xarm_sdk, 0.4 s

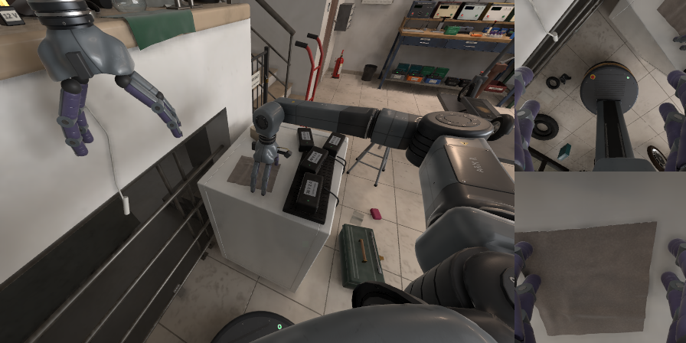R 622 -246 872, 1 -1 -100, -76 65 -1, 151, tips 22 -88 176, 22 88 176, -22 88 176, -22 -88 176. L 525 104 1216, 0 0 -100, 0 -100 0, 151, tips 22 88 176, 22 -88 176, -22 -88 176, -22 88 176. Head -20 45. Camera 127 -28 1432, 66 -24 -71, -34 -94 0
right.set_servo_cartesian([622.0, -246.1, 872.4, -179.4, 0.1, -130.7])
right.set_gripper_position(850)
right.move_thumb(22.3, -87.7, 176.1)
right.move_index(22.1, 88.0, 175.6)
right.move_middle(-22.1, 88.0, 175.7)
right.move_ring(-22.1, -87.8, 175.8)
left.set_servo_cartesian([525.1, 104.1, 1215.7, 180.0, 0.0, 0.1])
left.set_gripper_position(850)
left.move_thumb(22.1, 87.6, 175.9)
left.move_index(22.1, -87.7, 175.8)
left.move_middle(-22.1, -87.7, 175.8)
left.move_ring(-22.1, 87.7, 175.8)
head.move(-20.1, 45.0)

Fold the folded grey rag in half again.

right.set_servo_cartesian([621.5, -246.1, 884.1, -179.4, 0.2, -130.8])
right.move_thumb(22.3, -87.6, 176.1)
right.move_index(22.1, 87.8, 175.4)
right.move_middle(-22.1, 87.3, 175.9)
left.set_servo_cartesian([524.9, 104.3, 1215.9, 180.0, -0.1, 0.0])
head.move(-20.0, 44.9)
